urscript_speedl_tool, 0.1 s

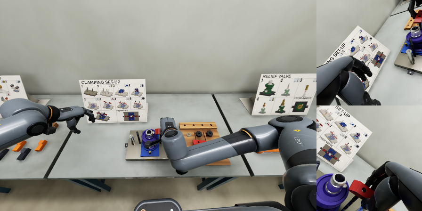R 28 522 313, -3 97 23, -1 -23 97, 22, tips 16 26 123, 25 64 125, 6 65 124, -14 42 56. L -346 464 308, 0 100 0, -47 0 -88, 57, tips 17 -10 124, 27 -84 125, 6 -84 125, -13 -40 67. Base. Head -4 47. Camera 687, 0 73 68, 100 0 0

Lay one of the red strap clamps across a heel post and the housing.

speedl(in_tool([0.001, 0.002, 0.010, 0.26, 0.01, 0.00]), a=5) # right
rq_move(236) # right
set_thumb([0.000, 0.000, 0.000]) # right
set_index([0.000, 0.000, 0.000]) # right
set_middle([0.000, 0.000, 0.000]) # right
set_ring([0.000, 0.000, 0.000]) # right
speedl(in_tool([0.000, 0.000, 0.000, 0.00, 0.00, 0.00]), a=5) # left
rq_move(103) # left
set_thumb([0.000, 0.000, 0.000]) # left
set_index([0.000, 0.000, 0.000]) # left
set_middle([0.000, 0.000, 0.000]) # left
set_ring([0.000, 0.000, 0.000]) # left
set_base([0.000, 0.000, 0.00])
set_head([0.00, 0.00])
